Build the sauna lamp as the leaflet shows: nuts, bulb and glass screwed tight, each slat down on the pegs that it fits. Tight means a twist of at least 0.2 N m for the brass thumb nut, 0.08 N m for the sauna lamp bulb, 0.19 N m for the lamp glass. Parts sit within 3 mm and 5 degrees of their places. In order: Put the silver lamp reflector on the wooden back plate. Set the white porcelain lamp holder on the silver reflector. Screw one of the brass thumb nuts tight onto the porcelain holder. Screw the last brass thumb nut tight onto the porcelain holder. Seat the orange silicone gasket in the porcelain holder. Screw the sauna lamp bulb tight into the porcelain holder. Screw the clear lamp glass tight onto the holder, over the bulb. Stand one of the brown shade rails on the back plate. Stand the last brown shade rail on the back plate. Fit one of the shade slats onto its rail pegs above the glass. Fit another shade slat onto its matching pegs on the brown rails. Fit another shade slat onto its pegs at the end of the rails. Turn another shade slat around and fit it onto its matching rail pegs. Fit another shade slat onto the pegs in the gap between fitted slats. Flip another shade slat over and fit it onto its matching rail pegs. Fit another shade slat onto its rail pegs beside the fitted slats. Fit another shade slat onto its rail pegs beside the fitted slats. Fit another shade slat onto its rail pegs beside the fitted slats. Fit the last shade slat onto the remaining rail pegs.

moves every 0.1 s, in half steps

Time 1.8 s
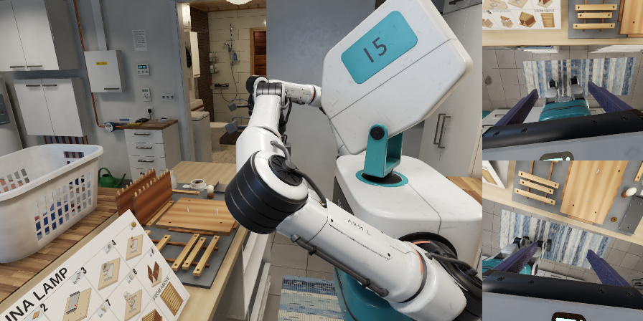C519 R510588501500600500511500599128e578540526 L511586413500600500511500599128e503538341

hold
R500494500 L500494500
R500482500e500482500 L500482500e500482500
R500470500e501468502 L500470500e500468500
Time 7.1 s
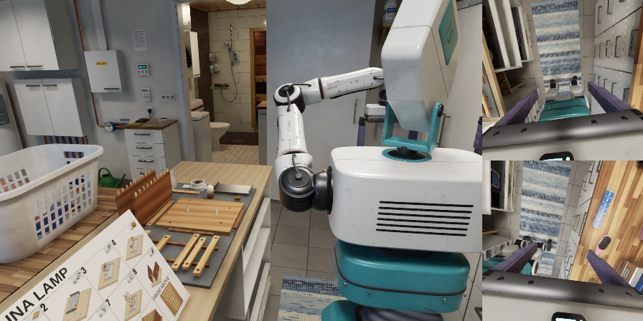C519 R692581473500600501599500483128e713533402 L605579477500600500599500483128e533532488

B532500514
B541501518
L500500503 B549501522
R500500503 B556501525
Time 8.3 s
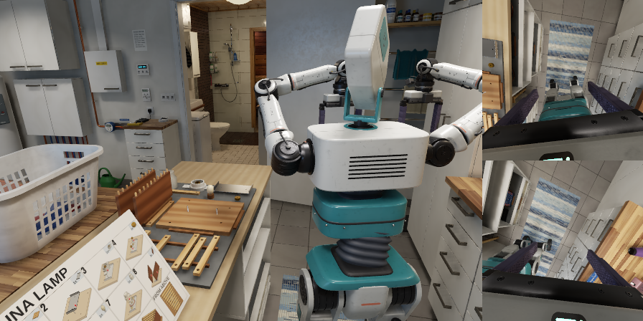C519 R678581569500600500600500505128e715533502 L592579553500600500600500506128e520532546

B535501516
B526500511
B516500507
hold
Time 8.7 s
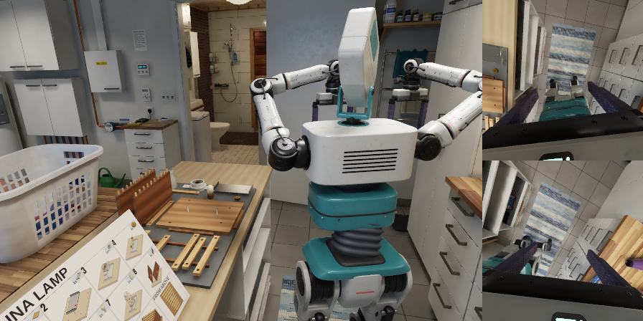C519 R675581582500600500600500509128e712533519 L589579563500600500600500509128e516532556

hold
hold
hold
hold
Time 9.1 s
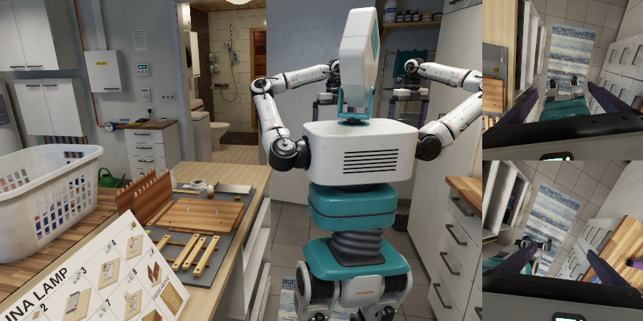C519 R675581581500600500600500509128e713533518 L589579562500600500600500509128e516532556

L490506503500496500500
L477512506500492500500
L455522515500486500500
L434532523498478501496
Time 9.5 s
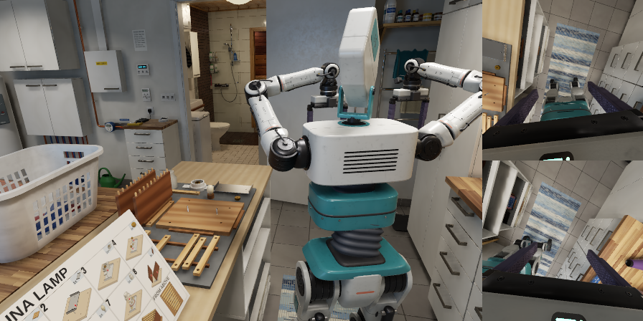C519 R675581581500600500600500509128e713533519 L582583564500600500598500517128e511534556

L418542529498472501500
L408548529500470500493
L404548530500468500500e413534474
L403548532500466500500e418532467
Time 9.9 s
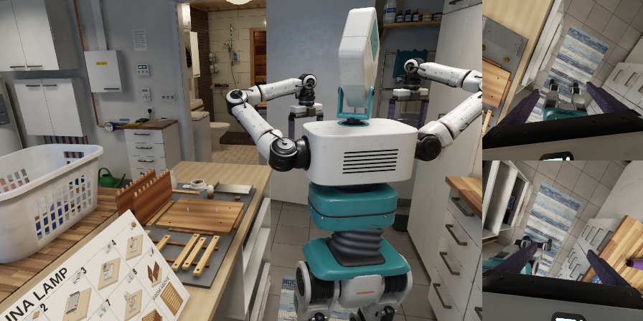C519 R675581581500600500600500509128e713533519 L561594571501600500591500541121e492541552

L403548532500468500500e424536465
L405550531500468503496
L405550531500468503500
L403548532501468502500
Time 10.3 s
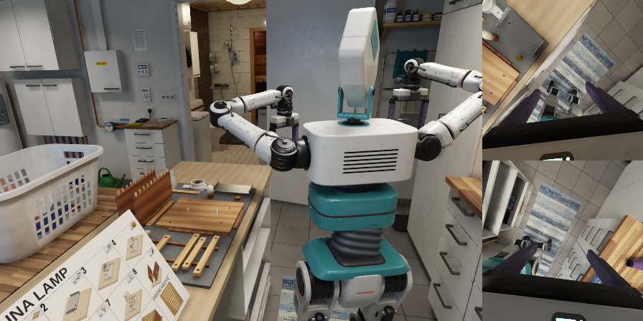C519 R675581581500600500600500509128e713533519 L539605578501600500578500562117e476550544

L403548532501468502500
L405550531500466500495e455530456
L405550531500466500500
L403548532501468502500
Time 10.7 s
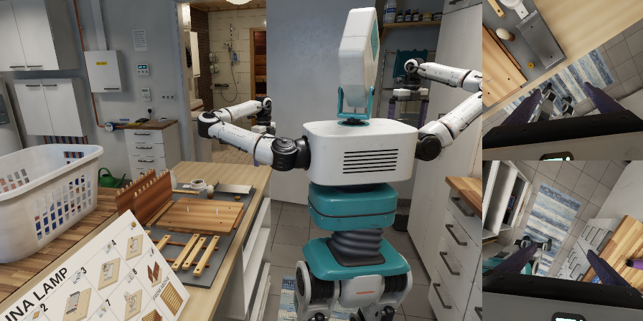C519 R675581581500600500600500509128e713533519 L518616585501600499560500580112e465558534

L403548532501468502500
L405550531501468502496
L405550531501468502500
L408548532500468503500
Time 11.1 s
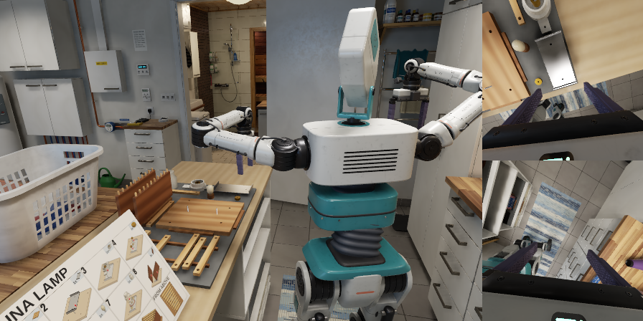C519 R675581581500600500600500509128e713533519 L496627592501600499538500593108e460565527

L418546529501472502500
L433542522501476502500
L461534512501486502500
L487526505501496502503e500500500
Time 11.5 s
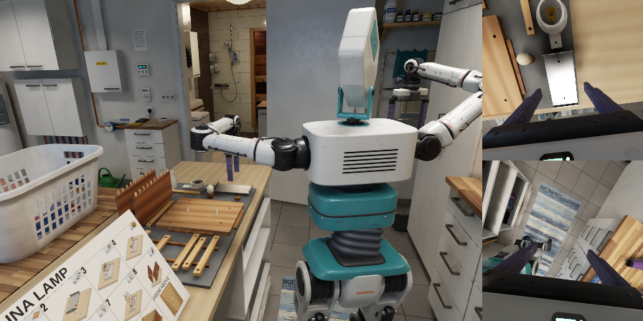C519 R675581581500600500600500509128e713533519 L484636596500600499524500597108e459569525

L497514502
L501504502
hold
L500500500500500500495
L500498500
hold
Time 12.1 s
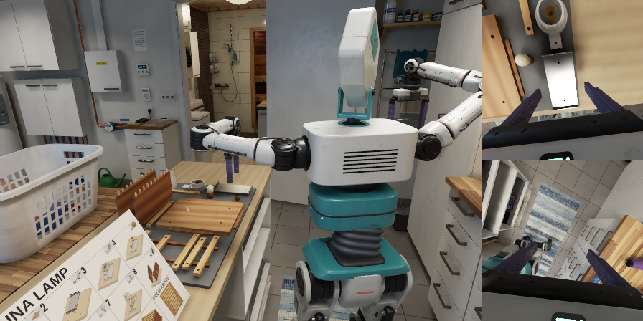C519 R675581581500600500600500509128e712533519 L484637596500600500524500597111e459569525

L500500500500500500505
L500500500
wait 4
L499502498
L495508497
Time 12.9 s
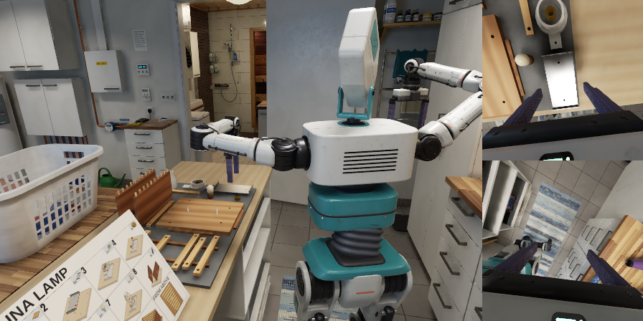C519 R675581581500600500600500509128e712533519 L484637596500600500524500597106e459569525

L495518497
L497528500
L500546500500502500500
L500560500
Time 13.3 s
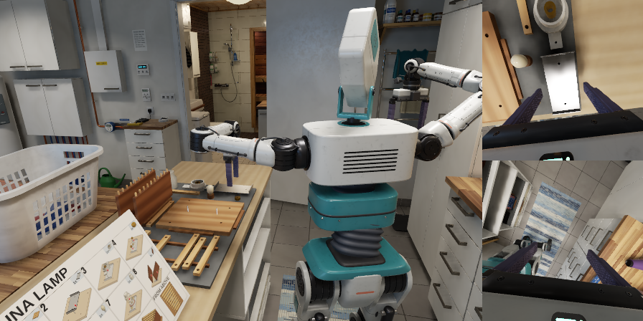C519 R675581581500600500600500509128e712533519 L483644596500600500524500597106e459571525

L500552500
L500534500
L500516500
hold
